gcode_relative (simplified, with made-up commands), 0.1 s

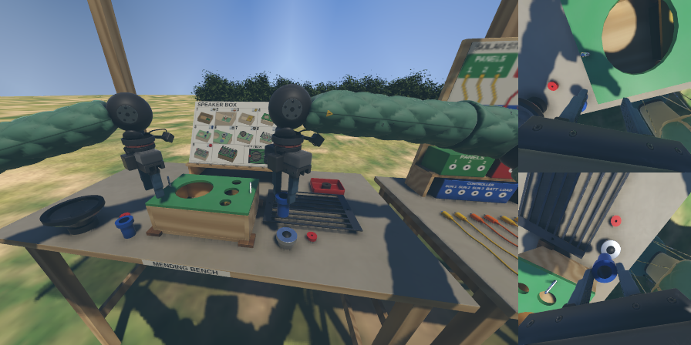R 535 -30 159, -1 -1 -100, -76 -65 1, 42. L 559 337 144, 0 0 -100, -55 -83 0, 61. Camera 152 9 397, 90 6 -42, 7 -100 0

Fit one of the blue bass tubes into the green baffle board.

T1 G91 G1 X2.5 Y21.3 Z6.6 A0.0 B0.0 C0.0 S23.9
T2 G91 G1 X-7.3 Y19.7 Z-5.4 A-0.4 B-0.1 C-3.2 S63.5
